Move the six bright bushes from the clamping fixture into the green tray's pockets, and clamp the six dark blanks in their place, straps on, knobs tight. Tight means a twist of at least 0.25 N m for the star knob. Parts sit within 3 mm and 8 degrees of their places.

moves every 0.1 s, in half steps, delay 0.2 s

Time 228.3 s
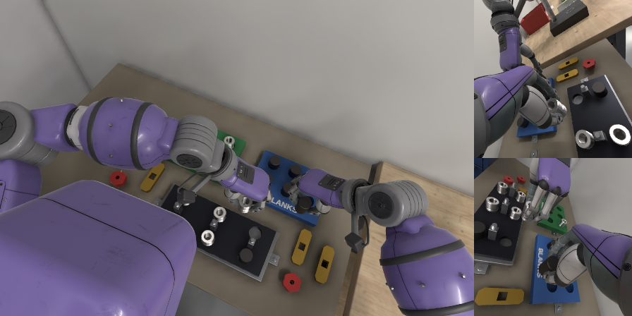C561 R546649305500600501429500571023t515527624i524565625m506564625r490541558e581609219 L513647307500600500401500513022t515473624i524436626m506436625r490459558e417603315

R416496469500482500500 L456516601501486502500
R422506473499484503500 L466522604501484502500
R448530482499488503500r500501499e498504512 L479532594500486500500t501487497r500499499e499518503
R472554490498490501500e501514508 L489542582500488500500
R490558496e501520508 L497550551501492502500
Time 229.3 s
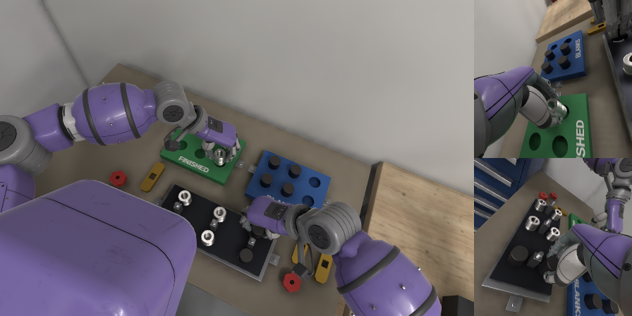C561 R523661294500600500417500556023t515527624i524565625m506565625r490543556e581611219 L499664343500600500400500494022t515473624i524437626m506436625r490457556e407615316

hold
L499502503
hold
hold
L499504503
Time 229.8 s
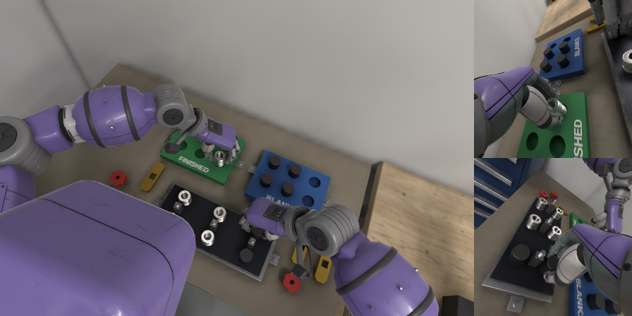C561 R523662294500600500417499556023t515527624i524565625m506565625r490543556e581612219 L499665343500600500400500494022t516473624i524436626m506436625r490457556e407616316

L500506500
hold
hold
L500502500
hold
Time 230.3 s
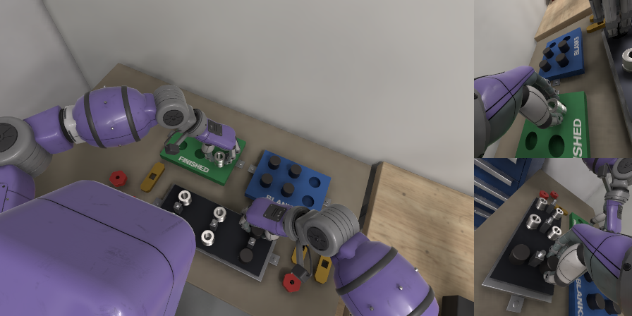C561 R523662294500600500417499556023t515527624i524565625m506565625r490543556e581612219 L499666343500600500400500494022t516473624i524436626m506436625r490457556e407617316

L502502499
L502504499
L500504500
L500504500
L500504500
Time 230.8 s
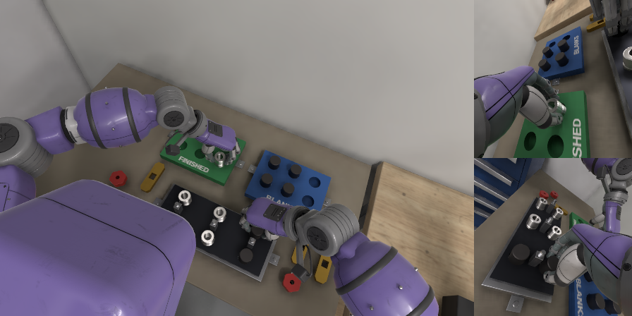C561 R523662294500600500418499557023t515527624i524565625m506565625r490543556e581612219 L500667343500600500400500494022t515473624i524436626m506436625r490457556e407617316

L500506500i499509497m499504499
L499506498
L499504498
L500506500
L500506500
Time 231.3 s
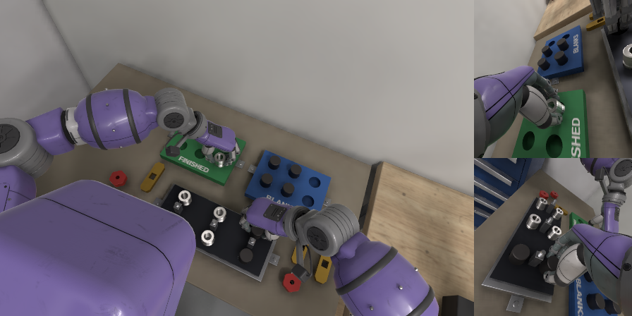C561 R523662294500600500418499557023t515527624i524565625m506565625r490543556e581612219 L499668343500600500400500494022t515473624i525437626m506435625r490457556e407618317

L500508500
hold
Rt502512497i498492498 L500506500
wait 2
L500500500
hold
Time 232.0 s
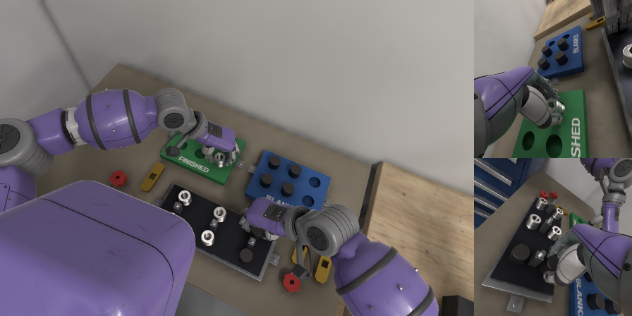C561 R523662294500600500417499557023t515527624i524566625m506565625r490543556e581612219 L499668343500600500400500494022t515473624i525437625m505436625r490457556e407618317

hold
hold
hold
R500504500 L500500500500498500500t501491498i499505499m500503499
R500510500t501509498i499494499m500496499 L500500500500496500500t500498500i500501500m500501500
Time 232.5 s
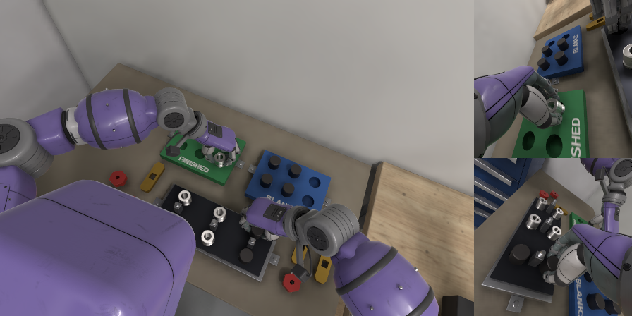C561 R523662294500600500417499556023t516527624i524566625m506565625r490543556e581612219 L499668343500600500400500494022t515473624i525437625m505436625r490457556e407618317

R500512500500498500500t500503500i500498500m500499500 L503500501500496500500t500501500i500499500m500499500
R500508500500496500500t500499500i500501500m500501500 L503498501t500501500i500499500m500498500
R500502500500496500500t500499500m500501500 L501476502t500502500i500498500m500498500
R500498500t500498500i500502500m500502500 L499452498t500502500i500497500m500497500
R502472499t500498500i500502500m500503500 L496436484500506500500t501506500i500491500m500493500r500501502
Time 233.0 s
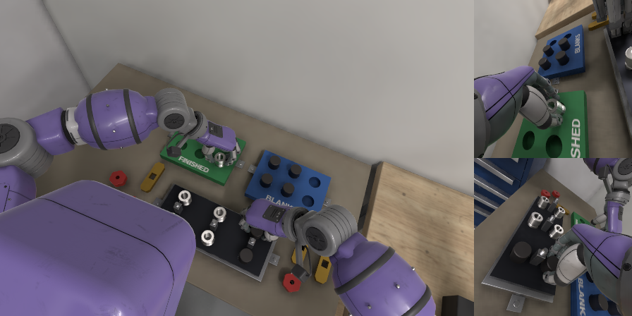C561 R523664294500600500417499555026t516526624i524567626m506566625r490543556e581613219 L500667343500600500400500491026t514475624i525435626m505434625r490457556e407618317

R502444499500502500500t500495500i500506500m500507500r500499502 L490436465500510500500t501508500i499489500m500491500r500501505
R506430509500508500500t500493500i500508500m500509500r500499505 L482450438500512500500t500506500r500501505e470472490
R515434522500512500500r500499505 L477470416500512500500m501496500r500501506e463476489
R536460548500514500500t499496500r500499506e490482519 L479482403500514500500r500501505e461482490
R555490568498514501500r500499505e489494532 L484490401498514501500r500501504e470490490
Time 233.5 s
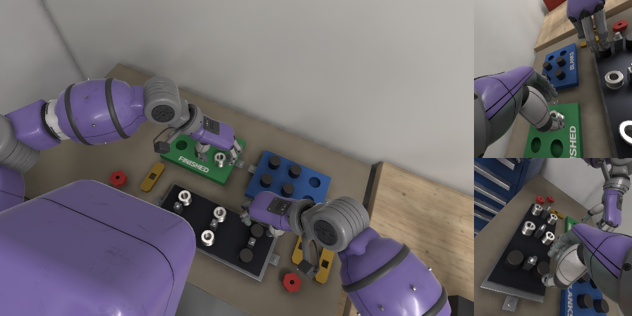C561 R524653296500600501418499558040t516520624i524574626m506574626r490542559e581610219 L497652333500600501400500499044t515483625i524423626m506424625r490458561e403612315

R564502586500516500500r500499504e484500547 L490488399498514501500e477486492
R561508590500516500500e482506552 L491492400498514501500t500499500e489488494
R560512590501516497500r500500501e478506558 L496494398498514501500e499488496
R557516589501516497500r500500501e472508560 L501496400498514501500e506486500
R552524587502516499500e469514564 L503510417498514501500e510494503
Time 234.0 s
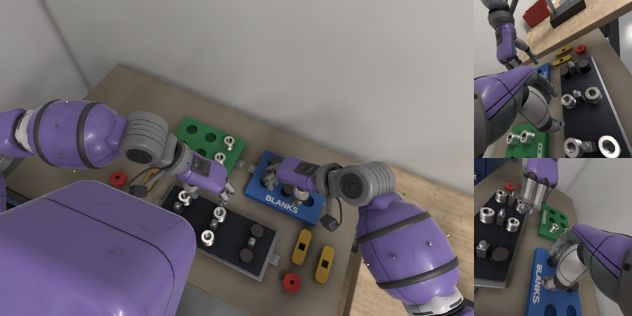C561 R538650316499600500427499568044t515517624i524576626m506576626r490540565e577608229 L493649307500600501401500511045t515483624i524423626m506423625r490460565e396607313

R545532581502516499500e468518560 L503524438500514500500e510502504
R531548557501512497500 L501546465498510501500e511516506
R518560529501508497500 L503558486497506499500
R509552512 L502550495
R501536504502502499500t500503500i500496500m500497500 L500534500t500497500i500504500m500503500
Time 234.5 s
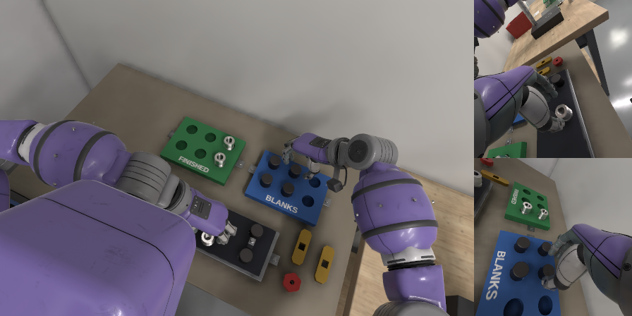C561 R549659335499600500436500577044t515517624i524576626m506576626r490540566e569612244 L494656290500600500402500522045t515483624i524423626m506423625r490460566e398607313

R499518503502504499500t500509500i500490500m500491500 L500516500500502500500t500491500i500510500m500509500
R501506502500504500500t500512500i500487500m500488500 L500506500500504500500t500488500i500514500m500512500
R503500501500504500500t500511500i500488500m500487500 Lt500488500i500513500m500512500
Rt500510500m500494500 Lt500496500i500508499m500506500
Rt500503499i499497499m500499499 Lt500497499i499503499m500502499
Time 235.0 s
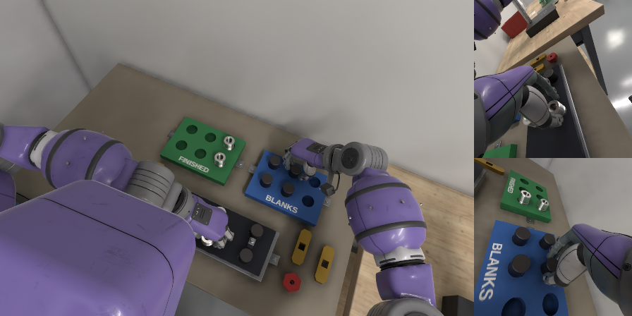C561 R550665336499600500439499579025t515526625i524566626m506567626r490540566e569616245 L494662289500600500403500524025t515474625i524435626m507433626r490460566e399611314

Rt501508497i499496498m500497497r500500498 Lt501491497i499504498m500503497r500500499
R500498500t502513495i498493497m500494496r500500497 L501496502t502485496i499505498m499505497r500500497
R500478500t501511497i499494498r500500497 L500478500t502485496i499506498
R499454498t501508498i499495498m500496498r500500497 L500454500i498508498m500507498r500500497
R493434488500496500500t501510498r500500497 L498426501r500500497e501462491
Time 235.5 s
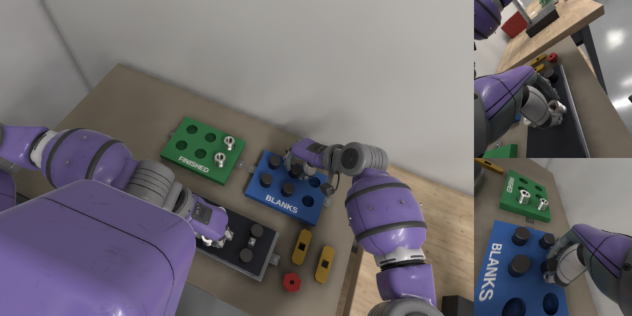C561 R550665336500600500439500579023t515527624i524564626m506565625r490540564e569616245 L494662290500600500403500524022t515473624i524436626m506434625r490460564e399611314

R481428475500494500500t501511497i499494498m500495498r500500497e506462483 L498412505501496502500e500454489
R461438451500492500500t501513497m500494498r500500497e517462461 L496422523501492502500t501486496r500500497e492464490
R444458430500490500500r500501497e526470447 L491450547500490500500
R434472421500488500500t501512497r500501497e526478442 L485478577500488500500r500499497
R430474420500486500500e521480449 L483496599500488500500
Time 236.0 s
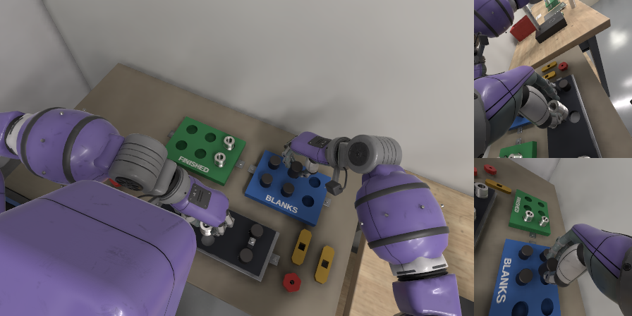C561 R545650328500600500436500576023t515527624i524564625m506566625r490540559e571608240 L494644293500600500402500520022t515473624i524436626m507435625r490460559e398603312

R427478426498488501500e514484460 L481506604500490500500
R422480428498488501500r500501499e510484466 L483508608500488500500r500499499
R413484433498488501500e504486479 L487510608500488500500
R409488439499488503500e498482490 L492510609502488499500
R409490444499488503500 L499512610503488501500
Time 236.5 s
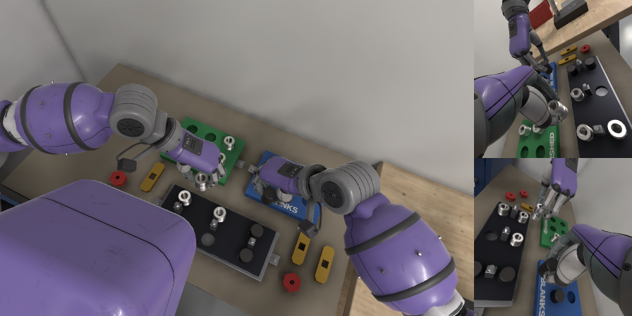C561 R525644308500600501427500569023t515527624i524564625m506566625r490542556e576603228 L489643320500600499400500510022t515473624i524436626m507434625r490458556e394607312

R409492446498486501500 L504516608503488501500
R408498446500486500500 L511522608502488499500
R412508451500488500500e484478519 L516524606502488499500e555512515
R441534470499490503500e490494519 L517532592503490501500e558512511
R470560484499492503500e498516518 L518542577503492501500e555518513
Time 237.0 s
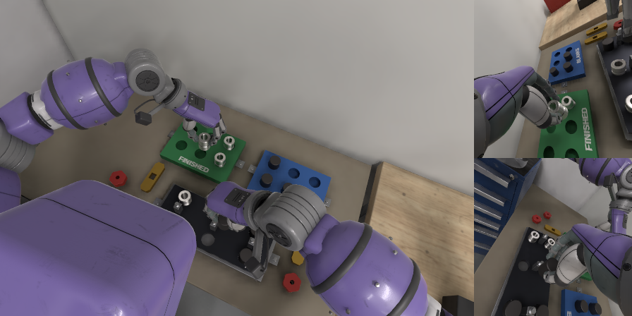C561 R501643293501600501420500560023t515527624i524564625m506566625r490542556e575598228 L490648349500600499400500499022t515473624i524436626m507434625r490458556e401611315

R489570494e503526514 L512552547502494499500e532524509
R497562497 L506554521e507524501
R500542500 L501542504
R500530500 L499530498
R500514500 L501516497
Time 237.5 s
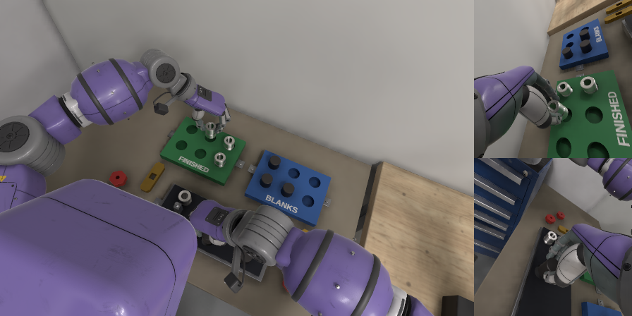C561 R495658290500600500417500556023t515527624i524564625m506566625r490542556e574601232 L492660363500600500400500494022t515473624i524436626m507434625r490458556e412616317

R502506499
hold
hold
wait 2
R502502499
hold
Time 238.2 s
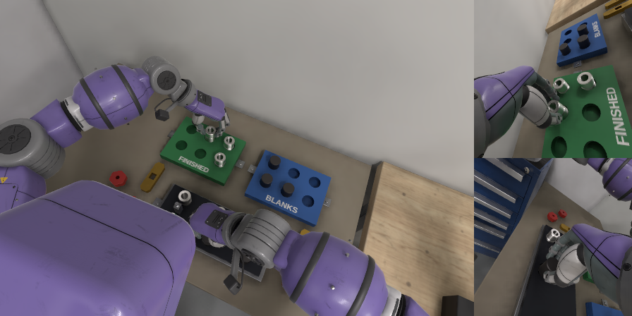C561 R494660290499600501417499556022t515527624i524564625m506566625r490542556e574602233 L492663362500600500400500494022t515473624i524436626m507434625r490458556e411619317

R503500501
R501498504
hold
R502500499
R503498497
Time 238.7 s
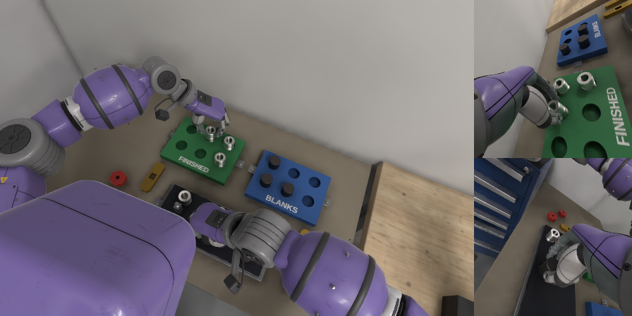C561 R494660290499600500417499556023t515527624i524564625m506566625r490542556e574602233 L492663362500600500400500494022t515473624i524436626m507434625r490458556e411619317

R501498497
R498500501
R498502501
hold
R500504500
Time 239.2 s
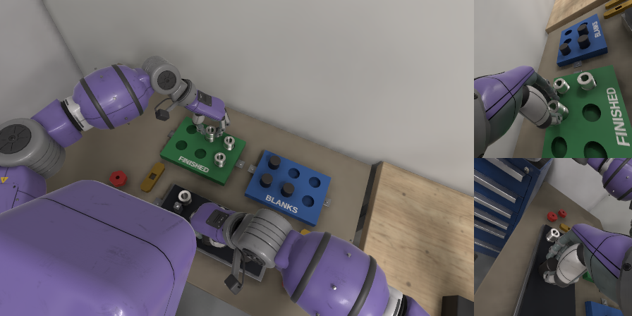C561 R495660290499600500417499556023t515527624i524564625m506566625r490542556e574602232 L492663362500600500400500494022t515473624i524436626m507434625r490458556e411619317

hold
R502502499
R501500497
R500498496
R499500498
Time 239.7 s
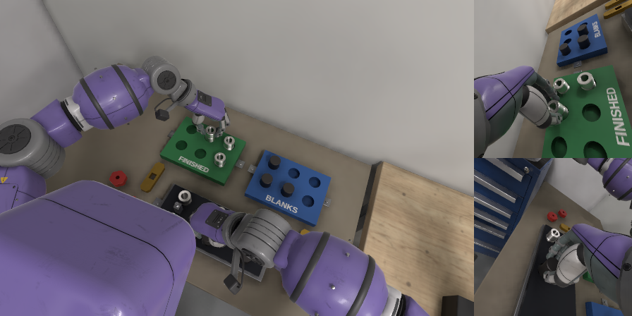C561 R494660290499600500417499557023t515527624i524564625m506566625r490542556e574603233 L492663362500600500400500494022t515473624i524436626m507434625r490458556e411619317

R497498499
hold
R497500499 Lt501487497m499508497r500499499
R498502501
R498502501
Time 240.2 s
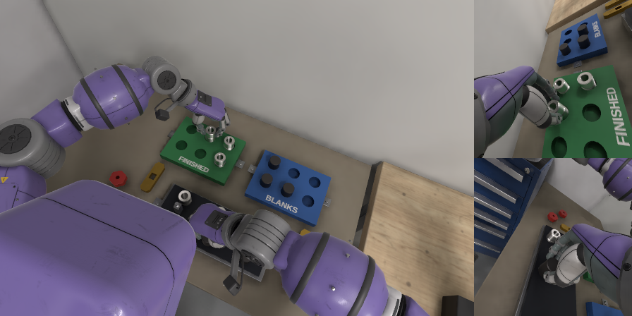C561 R494660289500600500418500557023t515527624i524564625m506566625r490542556e574602232 L492663362500600500400500494022t515473624i524436626m507434625r490458556e411619317

R500504500
hold
R500502500
R500502500
R500504500
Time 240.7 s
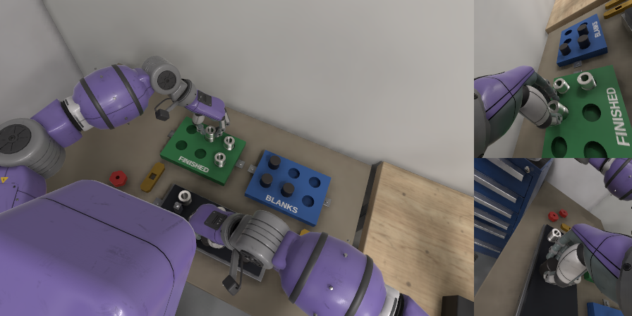C561 R494661289499600500417499556023t515527624i524564625m506566625r490542556e574603233 L492663362500600500400500494022t515473624i524437626m506435625r490457555e411619317

R500504500
R499504498
R499504498
R500504500
R500504500
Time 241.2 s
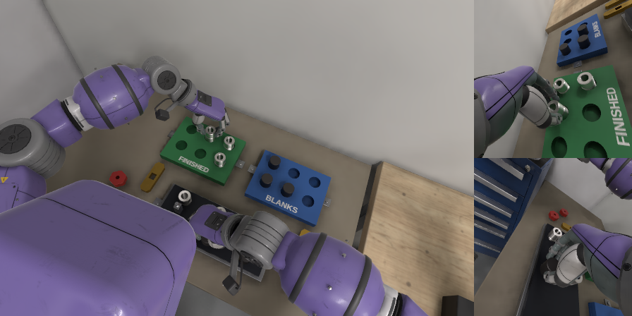C561 R494662289499600500417499556023t515527624i524564625m506566625r490542556e574603233 L492663362500600500400500494022t515473624i524437626m506435625r490457555e411619317

R500504500
R500504500
R500506500
hold
R499506498
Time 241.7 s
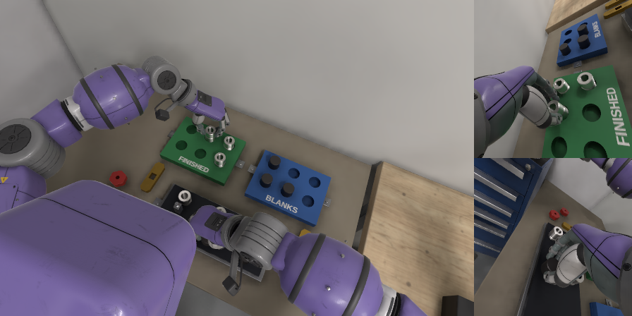C561 R494663289499600500417499556023t515527624i524564625m506566625r490542556e574604233 L492663362500600500400500494022t515473624i524437626m506435625r490457555e411619317

R499506498498500501500
hold
R502504499
R502504499500500500500
R500498500
hold
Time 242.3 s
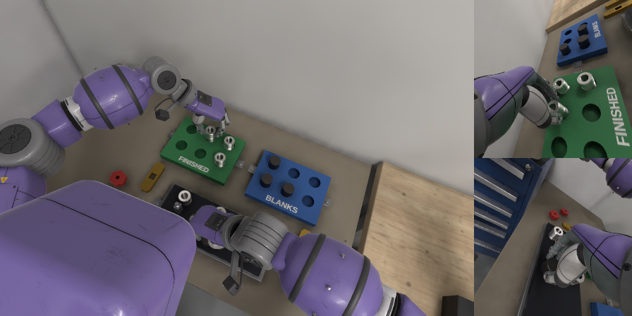C561 R494663289499600500418499557022t515527624i524564625m506566625r490542556e574604233 L492663362500600500400500494022t515473624i524437626m506435625r490457555e411619317

hold
Lt500486496
hold
R500502500t501509498i499496499m500496499r500501500 L500500500
R498502501499498498500t500503500i500499500m500499500r500501500 L500506500
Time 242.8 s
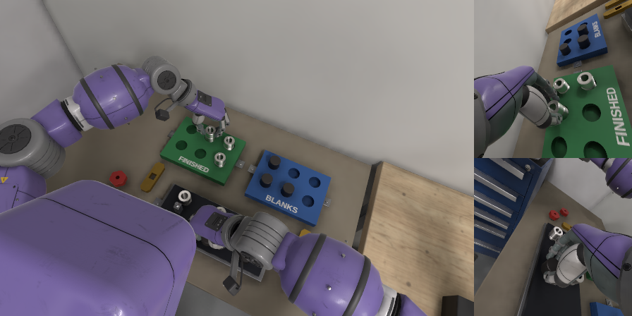C561 R494663289499600500418499557023t515527624i524564625m506566625r490542556e574604233 L492663362500600500400500494022t514473624i524437626m506435625r490457555e411619317

R498502501499496498500t500499500i500501500m500501500r500499500 L498512501t501490498i500505499m500505499
R498502501499496498500t500499500i500502500m500502500r500499500 L498514501500498500500t500497500i500502500m500501500
R500496500t500499500i500502500m500502500 L500510500500496500500t500501500i500499500m500499500
R500474500t500498500i500503500m500503500 L500504500500496500500t500501500i499498500
R503452501t500494500i500508500m500506500r500500502 L501496502t500501500i499498500m500498500
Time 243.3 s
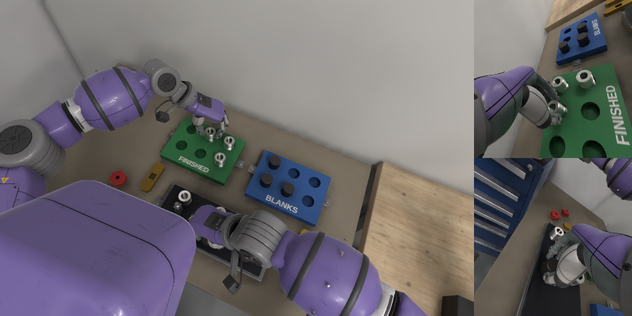C561 R494663289500600500416500555026t515525624i524565625m506567625r490542556e574604234 L492665363500600500400500493023t514474624i524437626m506435626r490457555e411620317

R512438504500504500500t500492500i500510500m500508500r500499505 L500472500t500502500i500497500m500497500
R526440511500508500500t500494500r500498506e504476477 L501446493500502500500t500506500i500492500m500494500r500501502
R553464520500510500500i499504500r500498506 L496440469500506500500t501509499i500489499m500491499r500501505
R576488528500512500500r500499505 L493450445500510500500t501506500m500493500r500501506
R587500534500512500500 L492466419500512500500r500501505e451478491
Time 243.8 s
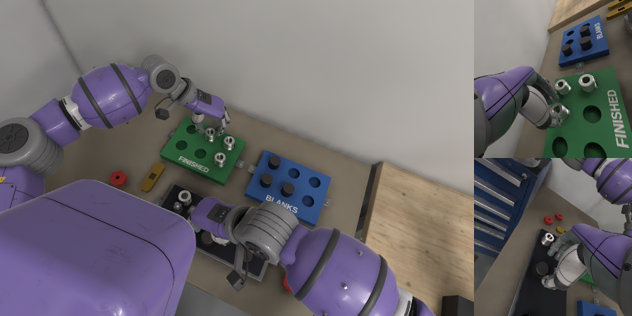C561 R496651291500600500418500557043t515518624i524575625m506576625r490541561e574600231 L492660362500600500400500492031t514478625i524432626m506431626r490457556e411617317

R588504538500512500500 L493476402498512501500m501498500r500501505e450480488
R585506541500512500500 L499484395498514501500r500501504e461484490
R583510547499512498500 L509490393498514501500r500501503
R580510554499512498500 L519492391498514501500
R576510560500512500500e495506519 L524494393498514501500
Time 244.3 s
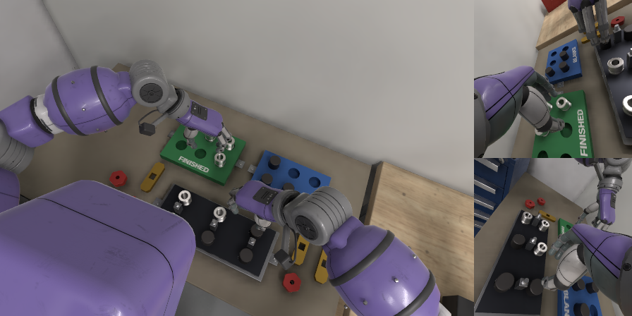C561 R518650300499600500425499566045t515517624i523577625m506576625r490540565e578605224 L491651340500600501400500503045t514484625i523423625m506423625r490459564e400612314

R572512566502512499500 L529498394498514501500
R565516567501514497500 L532504401497514499500
R553528557501512497500 L528516420499514498500e523494504
R541538544502510499500 L521532440500512500500e521500504
R522548523502508499500 L513552467498510501500e511518506
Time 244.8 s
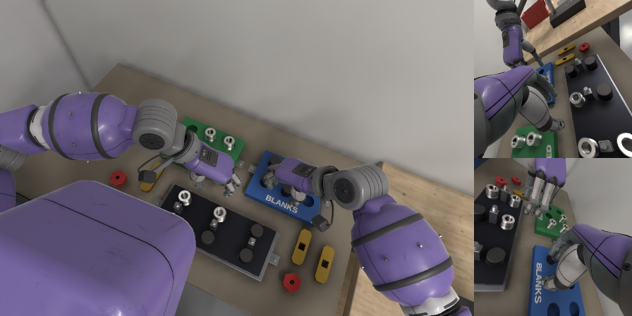C561 R538653316499600499433500574045t515517624i523577625m506576625r490540565e577608230 L498650312500600500401500515045t514484625i523423625m507423625r490460566e401609314

R507550508 L504564490e505530507
R501544502 L500554500e500526504
R501528502500502500500t500504500i500497500m500497500 L499534503500502500500t501496500i500503500m500503500
R500516500500504500500t500509500i500491500m500491500 L500514500500504500500t501490500i500508500m500509500
R500504500500504500500t500512500i500488500m500488500 L500504500500504500500t500487500i500512500m500512500
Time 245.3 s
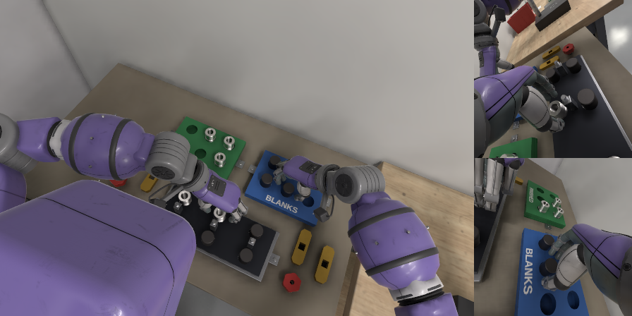C561 R544665322500600500437500577045t515517624i523577625m506576625r490540565e576614233 L501663304500600500402500522045t514484625i523423625m507423625r490460566e404613316

Rt500511500i500488500m500488500 Lt500488500i500511500m500512500
R500500500500502500500t500509500i500495500m500495500 Lt500498499i500503500m500502500
Rt501502499i500499499m500499499 Lt500497498i500499499m500499499r500500499
Rt501508497i499498498m500498497r500501498 Lt501491497i499501499m499502498r500500497
R498496501t502512496i499494498m500494497r500500497 L500494500t501488497i499503499m499504498
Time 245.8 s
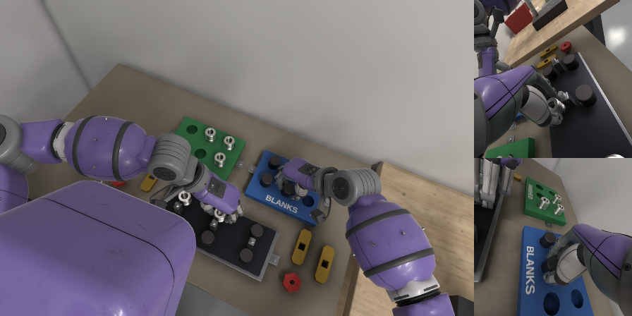C561 R544667322500600500439500579024t514526625i524565626m506565626r490540565e576615233 L501664304500600500403500524024t515473625i524434626m507434626r490460566e404614316

R498476501r500500497 L500476500t501490497i499504499r500500497
R497454499502498499500t501512497i499493499r500500497e497474497 L498454501t501489497i500507498m500506498r500500497
R492434490502496499500m500493498r500500497 L496430501499496498500
R479424480500492500500i499493498r500500497 L492418507500492500500t500490498r500500497e494460491
R456436466500488500500r500501497 L483436528500490500500e481468490
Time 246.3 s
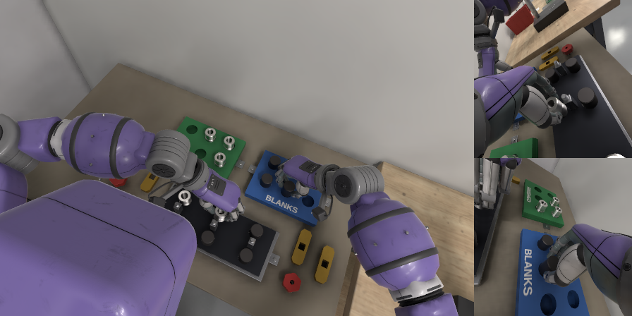C561 R544663322500600500439500579023t515527624i524566625m506566625r490540562e576612233 L501660304500600500403500524023t516471623i523433625m506433625r490460562e404612315

R436456452500484500500 L471462552500486500500r500499497
R417470449500484500500 L457488575500484500500
R409480456498484501500t501513497r500501498 L452502584500486500500
R404488465498484501500 L455508591500486500500t501488497i498507499m500506498r500499499
R401494473498484501500e484480524 L462512595500484500500e481510497
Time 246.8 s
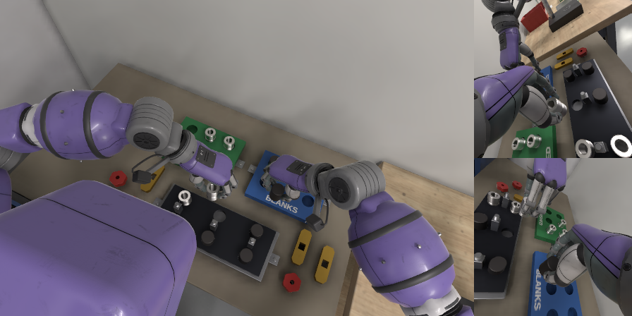C561 R531649312500600501430500572023t515527624i524565625m506565625r490541558e577605229 L494646314500600500401500514022t515471624i524434625m506434625r490459557e398608313

R403496478500484500500m500494498r500501499e480478530 L476516596503484501500
R413504481500484500500e480486532 L486524594503486501500r499499499
R439530488501486502500e487502527 L494536582500486500500
R463552493501488502500 L501546566500488500500
R483560496 L505552539502492499500
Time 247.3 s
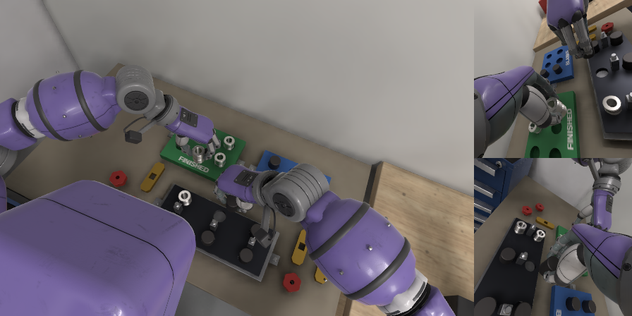C561 R505647305501600500420501561023t515527624i524565625m507565625r490543556e572601235 L486650340500600500400500500022t515471624i523434625m506434625r490458556e395612313

R496550500 L505550513502496499500
R500540500 L503540501
R502528499 L500528500
R502512499 L500512500
R500506500
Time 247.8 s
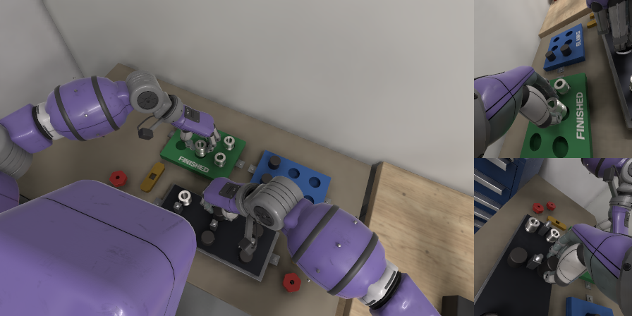C561 R501661304500600500417500556023t515527624i524565625m507565625r490543556e572606238 L486663349500600500400500494022t515471624i523434625m506434625r489457556e397618315

L500504500
hold
hold
hold
hold
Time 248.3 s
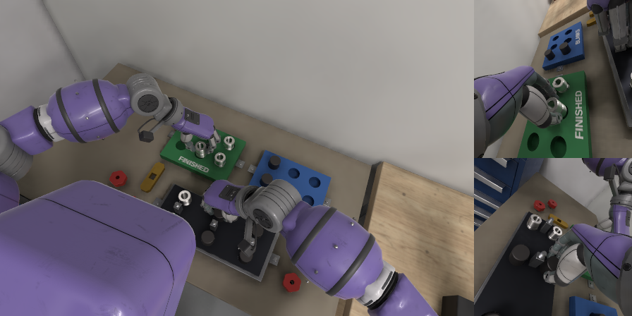C561 R501662304500600500417500556023t515527624i524565625m507565625r490543556e572607239 L486664349501600500400501494022t515472624i523434625m506435624r489457556e397618315

L499502498
hold
L498502501
L499498503
L501500504
L503498501
